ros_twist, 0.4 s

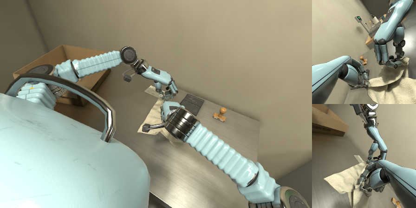R 519 47 994, 1 1 -100, 87 48 1, 0, tips 16 83 125, 25 97 127, 7 98 127, -11 93 122, -28 95 107. L 629 114 1021, 5 -2 -100, -46 89 -4, 0, tips 16 -83 124, 24 -98 126, 6 -99 126, -11 -96 122, -27 -100 106. Camera 135 -91 1462, 66 33 -68, 51 -85 9

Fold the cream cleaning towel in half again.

right_twist: {linear: {x: 0.055, y: -0.071, z: 0.140}, angular: {x: 0.01, y: -0.01, z: 0.54}}
right_gripper: {position: 0.000}
right_thumb: {thumb_x: 0.000, thumb_y: 0.000, thumb_z: 0.000}
right_index: {index_x: 0.000, index_y: 0.000, index_z: 0.000}
right_middle: {middle_x: 0.000, middle_y: 0.000, middle_z: 0.000}
right_ring: {ring_x: 0.000, ring_y: 0.000, ring_z: 0.000}
right_little: {little_x: 0.000, little_y: 0.000, little_z: 0.000}
left_twist: {linear: {x: -0.007, y: 0.037, z: 0.113}, angular: {x: 0.00, y: 0.00, z: -0.11}}
left_gripper: {position: 0.000}
left_thumb: {thumb_x: 0.000, thumb_y: 0.000, thumb_z: 0.000}
left_index: {index_x: 0.000, index_y: 0.000, index_z: 0.000}
left_middle: {middle_x: 0.000, middle_y: 0.000, middle_z: 0.000}
left_ring: {ring_x: 0.000, ring_y: 0.000, ring_z: 0.000}
left_little: {little_x: 0.000, little_y: 0.000, little_z: 0.000}
